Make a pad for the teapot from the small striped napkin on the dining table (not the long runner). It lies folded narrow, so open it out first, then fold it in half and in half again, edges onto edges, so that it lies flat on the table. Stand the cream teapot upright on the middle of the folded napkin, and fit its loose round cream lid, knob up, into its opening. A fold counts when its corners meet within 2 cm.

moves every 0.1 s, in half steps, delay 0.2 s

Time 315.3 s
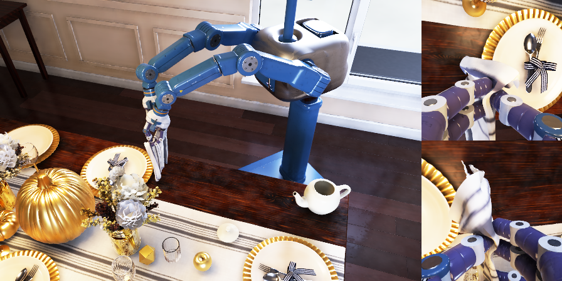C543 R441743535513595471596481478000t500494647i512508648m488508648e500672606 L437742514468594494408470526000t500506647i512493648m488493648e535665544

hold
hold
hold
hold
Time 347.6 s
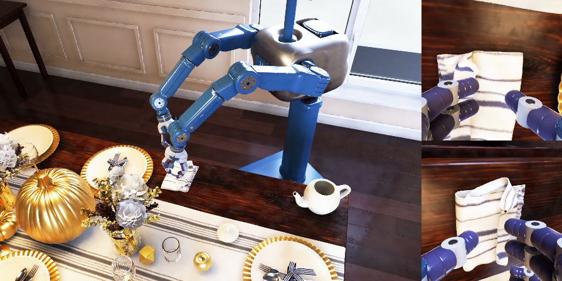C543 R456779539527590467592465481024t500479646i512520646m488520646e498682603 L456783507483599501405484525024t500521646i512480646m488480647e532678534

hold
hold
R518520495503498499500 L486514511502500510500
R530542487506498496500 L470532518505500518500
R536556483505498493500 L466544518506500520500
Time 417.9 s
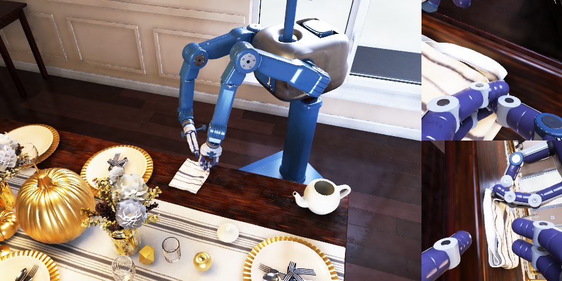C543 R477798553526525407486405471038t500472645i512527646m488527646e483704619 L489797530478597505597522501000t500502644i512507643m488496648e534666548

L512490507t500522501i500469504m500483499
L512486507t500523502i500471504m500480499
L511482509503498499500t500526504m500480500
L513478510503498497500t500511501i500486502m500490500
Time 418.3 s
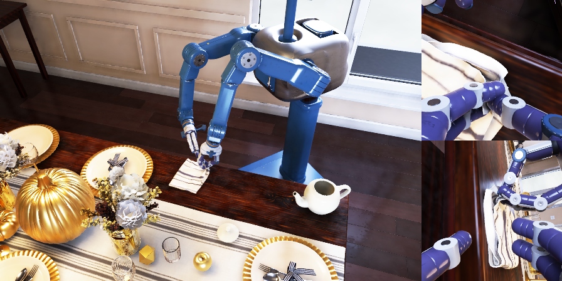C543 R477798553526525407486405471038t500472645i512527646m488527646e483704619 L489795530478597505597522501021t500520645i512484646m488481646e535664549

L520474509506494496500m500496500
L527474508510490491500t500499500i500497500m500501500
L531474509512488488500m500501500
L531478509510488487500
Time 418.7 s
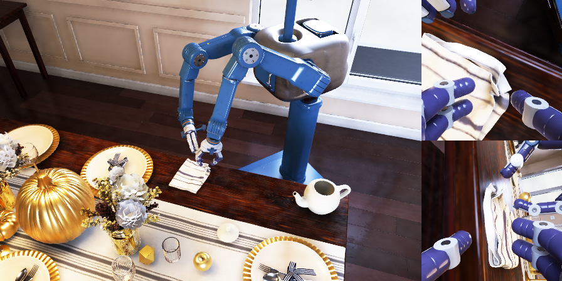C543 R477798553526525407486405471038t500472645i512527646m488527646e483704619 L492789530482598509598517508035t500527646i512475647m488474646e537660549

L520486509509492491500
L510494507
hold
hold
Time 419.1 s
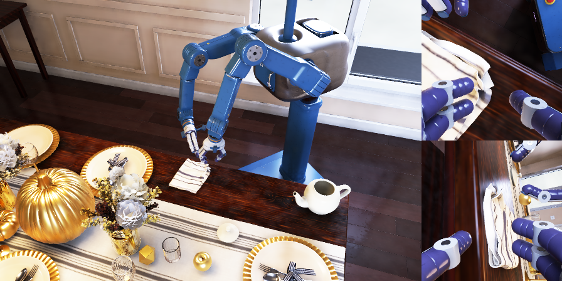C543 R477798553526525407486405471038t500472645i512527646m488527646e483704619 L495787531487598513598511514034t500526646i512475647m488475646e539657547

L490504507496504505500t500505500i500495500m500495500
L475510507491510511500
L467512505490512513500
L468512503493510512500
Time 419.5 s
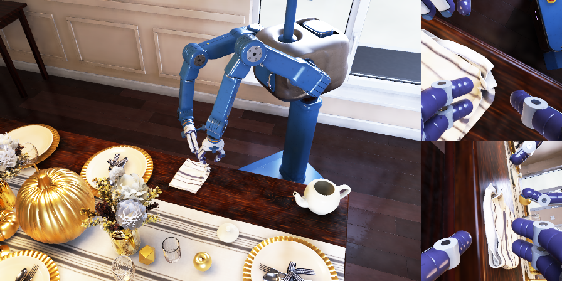C543 R477798553526525407486405471038t500472645i512527646m488527646e483704619 L491789530484598509598516509042t500530646i512471647m488471646e538659549

L476514505493508510500
L485516504494508508500
L497516507
L505516509
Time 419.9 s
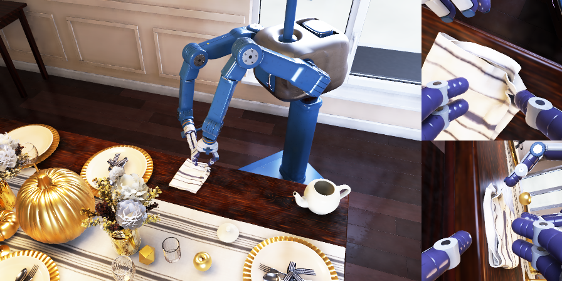C543 R477798553526525407486405471038t500472645i512527646m488527646e483704619 L485792530478597505598522502044t500531646i512470647m488470646e536663550

L508514508
L508512508
L505510509
L504508511
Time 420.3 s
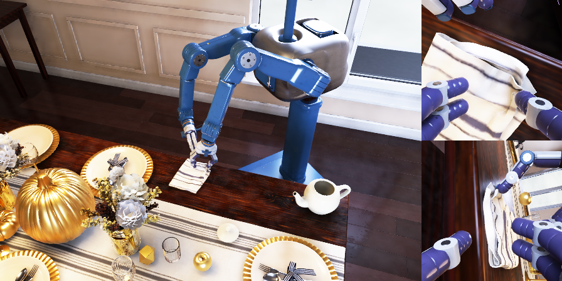C543 R477798553526525407486405471038t500472645i512527646m488527646e483704619 L484795530478597505598522502044t500531646i512470647m488470646e534666549

L504506511
L506506511
L507504510
hold
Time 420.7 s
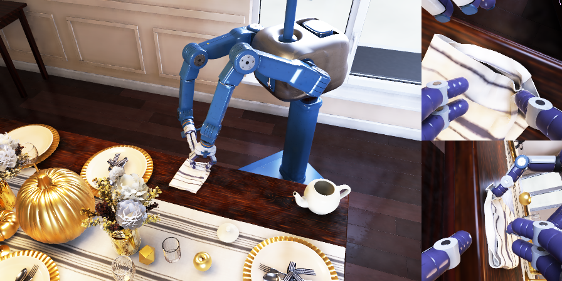C543 R477798553526525407486405471038t500472645i512527646m488527646e483704619 L483797530478597505598522502044t500531646i512470647m488470646e533667549

L510500507
hold
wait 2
L508494508t500501500
L508488508
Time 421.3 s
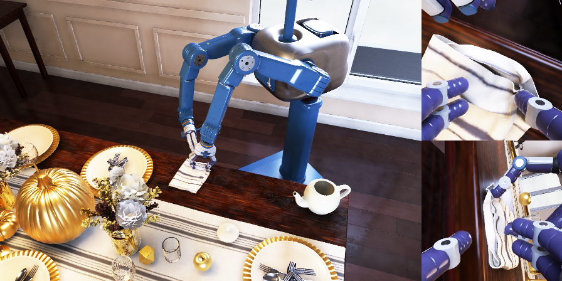C543 R477798553526525407486405471038t500472645i512527646m488527646e483704619 L483797530478597505598522502044t500531645i512470647m488470646e533668549

L509480509
L512474507
L521472507503498499500
L530474507506494496500
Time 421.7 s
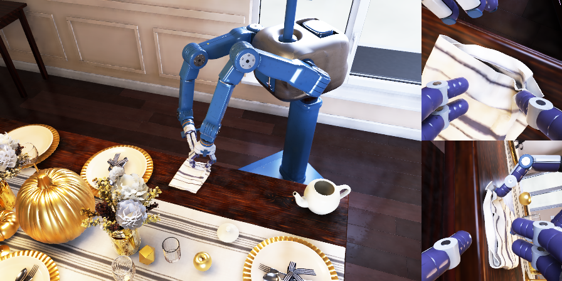C543 R477798553526525407486405471038t500472645i512527646m488527646e483704619 L483793530478597505598522502045t500531645i512470647m488470646e535665550

L542478508510492493500
L549482508511490490500
L549484508510490487500
L544486509509490489500
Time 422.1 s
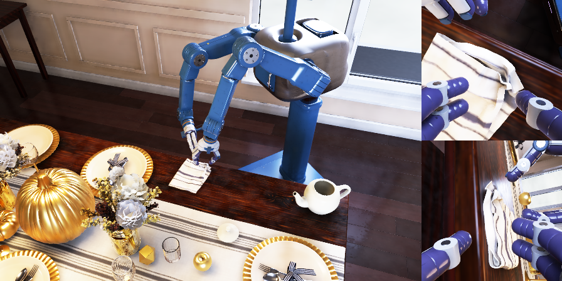C543 R477798553526525407486405471038t500472645i512527646m488527646e483704619 L491788530483598510598516510045t500531645i512470647m488470646e538660549

L527492508
hold
hold
hold
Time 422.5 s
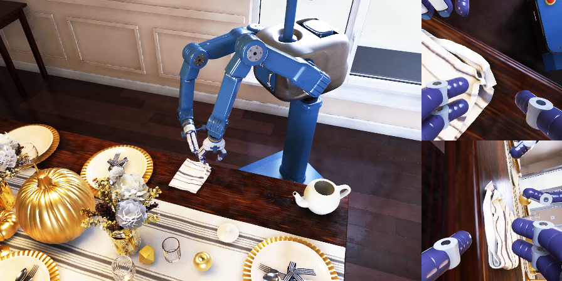C543 R477798553526525407486405471038t500472645i512527646m488527646e483704619 L495787531487598512598512514045t500531645i512470647m488470646e539657547

L496502509498504505500t500512500i500488500m500488500
L485508509494506513500t500517500i500483500m500483500
L483510510491508516500t500515500
L483512508492508514500
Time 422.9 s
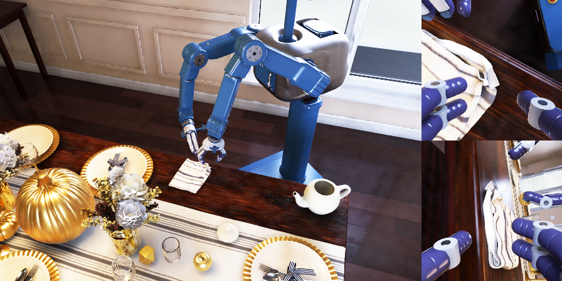C543 R477798553526525407486405471038t500472645i512527646m488527646e483704619 L493788531483598510598516511061t500540646i512462647m488462647e538658549

L490516509494506513500
L496520509496504509500
L503524508496502505500
L508526508498502504500
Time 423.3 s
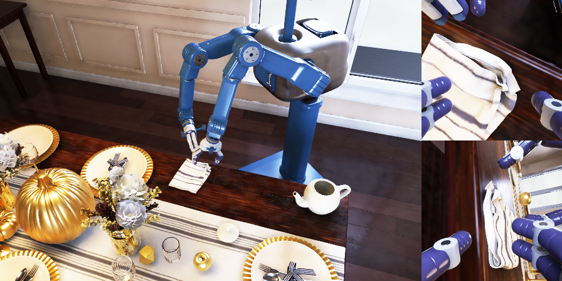C543 R477798553526525407486405471038t500472645i512527646m488527646e483704619 L488792531475597506597524506078t500548646i512453647m488453646e536661550

L509522509498502504500
L510516507
L508508508
L503504508
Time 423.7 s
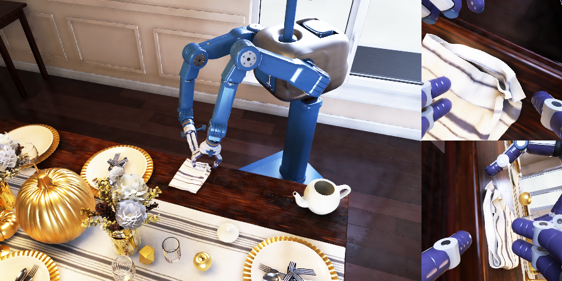C543 R477798553526525407486405471038t500472645i512527646m488527646e483704619 L487796531474597505597526505078t500548646i512453647m488453646e535665550

L503498508
L504496506
L504494506
L504492506
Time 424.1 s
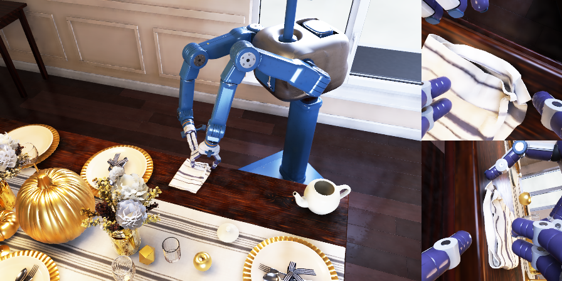C543 R477798553526525407486405471038t500472645i512527646m488527646e483704619 L486796531474597505597526505078t500548645i512453647m488453646e534665550

L501492507
L499496508
L499500508
L498500505
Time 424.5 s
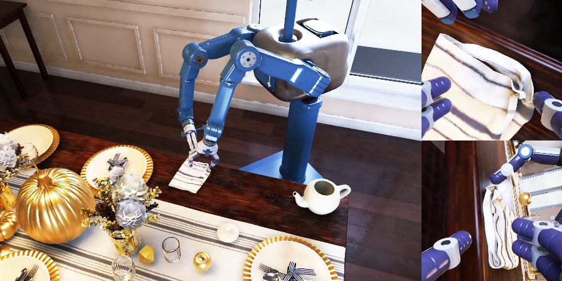C543 R477798553526525407486405471038t500472645i512527646m488527646e483704619 L483794531474596505597526505078t500548645i512453647m488453646e534665550

L499500506499500502500
L499502506
L501504507
L504504506
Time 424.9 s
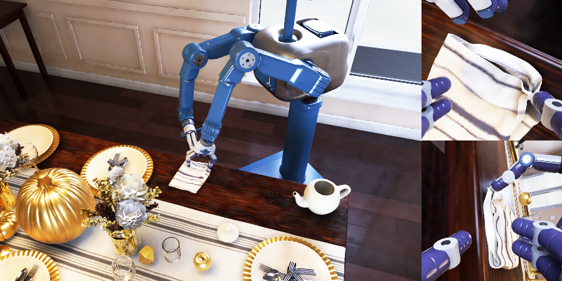C543 R477798553526525407486405471038t500472645i512527646m488527646e483704619 L480795530474596504596526505078t500548645i512453647m488453646e534666550

L508504508
L509504509
hold
hold
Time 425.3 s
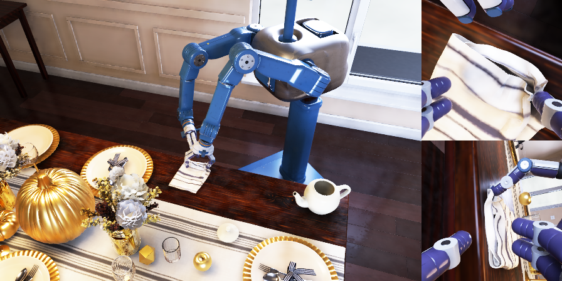C543 R477798553526525407486405471038t500472645i512527646m488527646e483704619 L480796530474596504596526505078t500548645i512453647m488453646e533667550

hold
L510494507
L510486507502500501500
L512478507503500499500
L514474508
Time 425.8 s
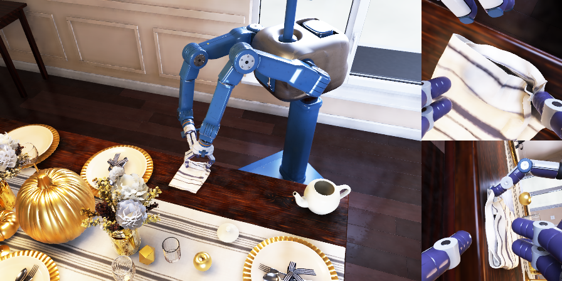C543 R477798553526525407486405471038t500472645i512527646m488527646e483704619 L479794530474596504596526505078t500548645i512453647m488453646e534666550

L523474508504498495500
L535478509508496492500
L545480507509494491500
L551486507510494487500
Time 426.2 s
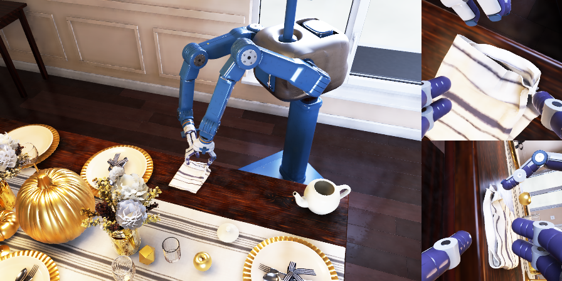C543 R477798553526525407486405471038t500472645i512527646m488527646e483704619 L484789530478597507597522508078t500548645i512453647m488453646e536662550

L551488509511494485500
L544490509508494486500
L527492508
hold
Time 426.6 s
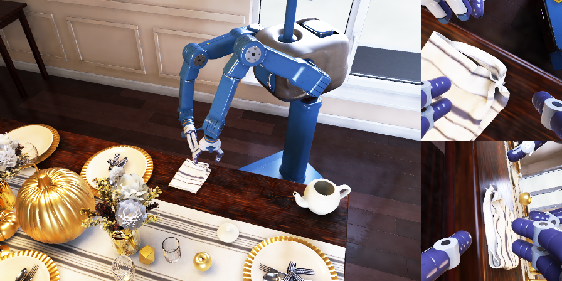C543 R477798553526525407486405471038t500472645i512527646m488527646e483704619 L492787531486598512598512513078t500548645i512453647m488453646e539658548

L506500507
L506500507502500501500
hold
hold
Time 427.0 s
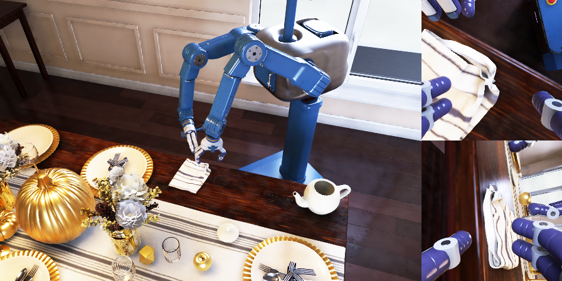C543 R477798553526525407486405471038t500472645i512527646m488527646e483704619 L493787531487598512598511514078t500548645i512453647m488453646e539658548

hold
R504490502 L504490506
R504478502e500504500 L504478506e489506480
R504464502e500492500 L506464507e487492479
R504452502e500480500 L506452507e487480481
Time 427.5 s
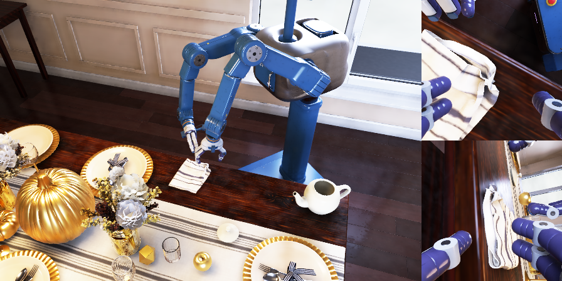C543 R477796553526525407486405471038t500472645i512527646m488527646e483702619 L493785531487598513598511514078t500548645i512453647m488453646e539656548

R504444502e500472500 L505444509e490476483
R504444502e500472500 L505446509e490478483
R504452502e500480500 L506454507e487482479
R504454502e500482500 L506456507e486482476
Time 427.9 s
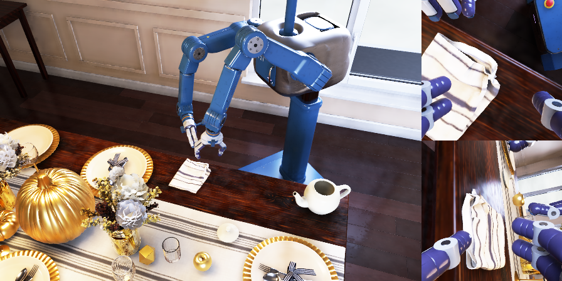C543 R477786553526525407486405471038t500472645i512527646m488527646e483691619 L493775531487598512598511514078t500548645i512453647m488453646e540646549

R504454502e500480500 L504454506e486482476
R504456502e500484500 L506456507e486484476
R504456502e500484500 L506456507e486484476
R504456502e500484500 L505458509e486486476
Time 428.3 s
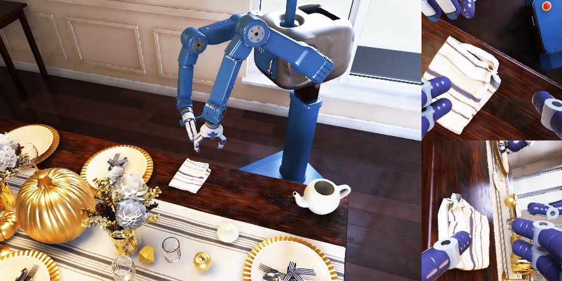C543 R477776553526525407486405471038t500472645i512527646m488527646e483681619 L493765531487598512598511514078t500548645i512453647m488453646e540636548

R504458502e500486500 L505458509e486486476
R505460502e500488500 L506460507e485488476
R505464502e500492500 L506464507e483490473
R504476502e500504500 L506478507e482502472
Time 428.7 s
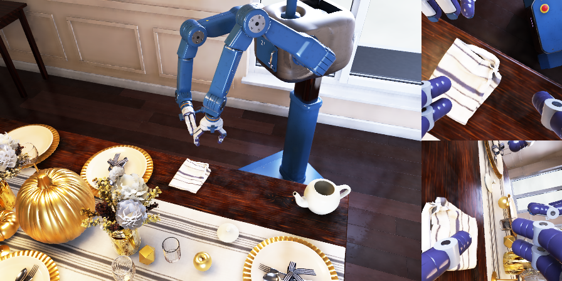C543 R477768553526525407486405471038t500472645i512527646m488527646e483672619 L493757531487598512598511514078t500548645i512453647m488453646e540627549

hold
hold
hold
L505496509
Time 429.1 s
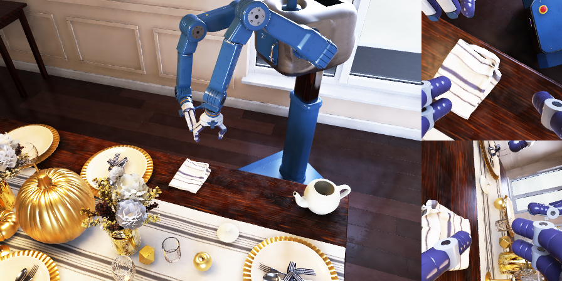C543 R477764553526525407486405471038t500472645i512527646m488527646e483670619 L493753531487598512598511514078t500548645i512453647m488453646e539624548

hold
R505496504 L512496503500504500500t500507500i500492500m500492500
R502496510504500502500 L527498488499512497500t500520500i500481500m500482500
R502494516505500504500 L544498469497520497500t500525500i500474500m500475500
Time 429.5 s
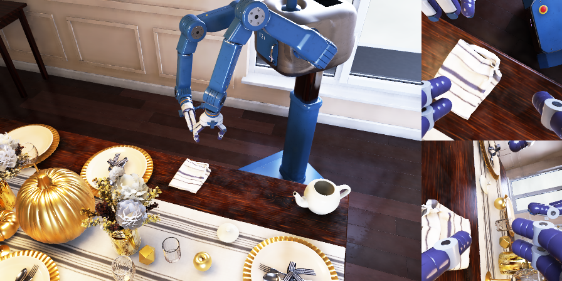C543 R477764553526525407486405471038t500472645i512527646m488527646e483670619 L493753531487598512598511514078t500548646i512453647m488453646e539624548

R499494522507498505500 L561498450495528496500m500480500
R499496526508498506500 L573496438493534495500
R498494530510498507500 L578496436494536493500t500504500
R498494530510498507500 L578496436495536491500t500501500
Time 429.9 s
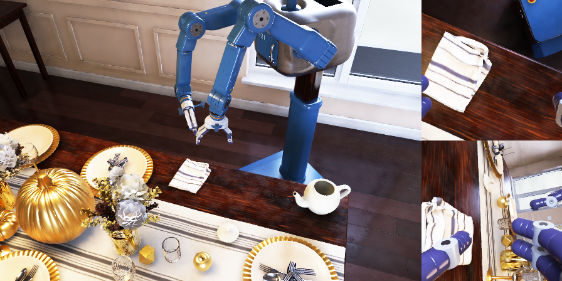C543 R476764558526530408490406466038t500472645i512527646m488527646e482666622 L505753520493599511599508493126t500574646i512426647m488427647e545621534

R498494530508498506500 L581498435495536491500
R498494530508498508500 L584498434494536489500
R498494530509498509500 L588498434495536487500
R498496530510498507500 L589496437496536485500
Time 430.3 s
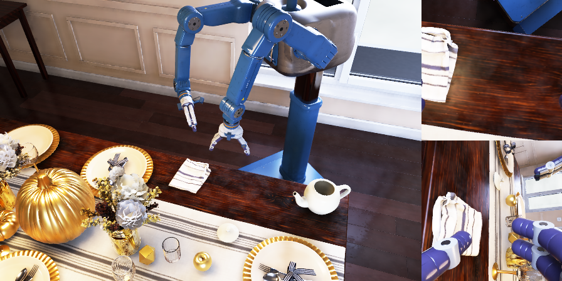C543 R475763564525537411495408460038t500472645i512527646m488527646e480661626 L521753507501599511594503467126t500575646i512426647m488426647e558620514

R499496528508498506500 L585498446498534484500
R498496523508498506500 L578498451499532482500
R497496523510498507500 L574498456499532482500
R497496523510498507500 L575498459502534481500
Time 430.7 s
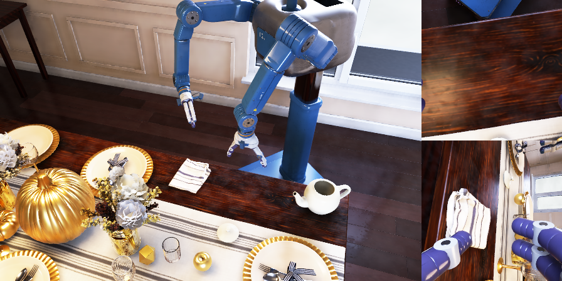C543 R474763569525544413499411455038t500472645i512527646m488527646e479657630 L535753496510599510584496447126t500575646i512426647m488426647e573623499

R498496523511498505500 L578498462504534480500
R498496523511496505500 L580498463506532481500
R499496522510496507500 L580498463506532481500
R499496522508498506500 L579498465508532482500
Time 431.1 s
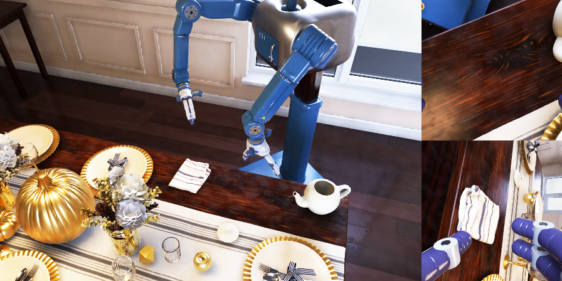C543 R472762574524552418504415447038t500472645i512527646m488527646e479652633 L551753487525596509565489425126t500575646i512426647m488426647e584628491

R499496522508498506500 L578498467509532480500
R497496521508496506500 L578498467511530481500
R498496519510496507500 L581502470513530481500
R499496522510498507500 L583508475513530481500
